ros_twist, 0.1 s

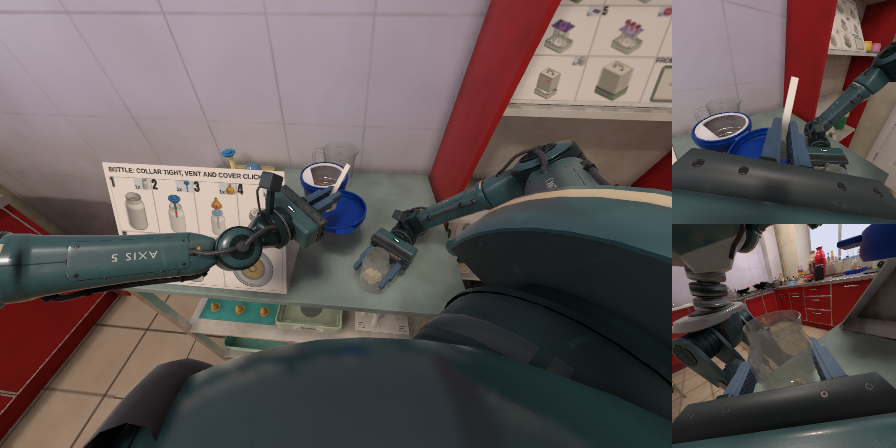R 285 -275 65, -22 97 -9, 97 22 2, 64. L 394 -241 247, 23 -97 -10, -96 -21 -19, 9. Base. Head -35 46. Camera 96 -46 533, 57 -39 -72, -57 -82 0

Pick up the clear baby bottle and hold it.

right_twist: {linear: {x: 0.000, y: 0.000, z: 0.050}, angular: {x: 0.00, y: 0.00, z: 0.00}}
right_gripper: {position: 0.054}
left_twist: {linear: {x: -0.006, y: 0.114, z: 0.001}, angular: {x: 0.03, y: 0.20, z: -0.09}}
left_gripper: {position: 0.006}
cmd_vel: {linear: {x: 0.000, y: 0.000}, angular: {z: 0.00}}
head: {pan: 0.00, tilt: 0.00}
